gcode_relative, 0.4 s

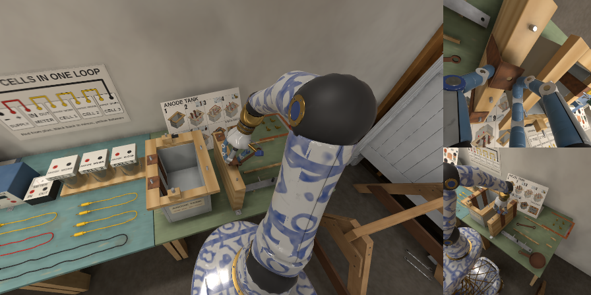R 429 -23 221, 0 36 -93, 1 93 36, 25, tips 0 -48 146, 5 4 146, -5 4 146. Base. Camera 16 128 773, 64 -19 -74, -29 -96 0

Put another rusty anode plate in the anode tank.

G91 G1 X1.1 Y-4.3 Z100.3 A0.0 B0.0 C0.0 S21.9
